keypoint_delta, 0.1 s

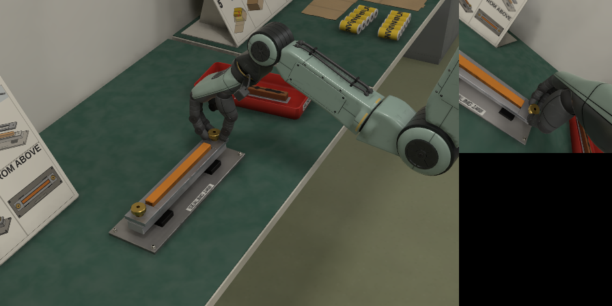R -61 817 1141, 0 100 0, -87 0 49, 17, tips 19 37 148, 32 73 149, 7 73 149, -13 51 67. Camera 1737, -2 61 79, 100 4 0

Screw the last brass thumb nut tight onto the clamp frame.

R500500500487499506513499493t510523492i497488496m500488494r500500500
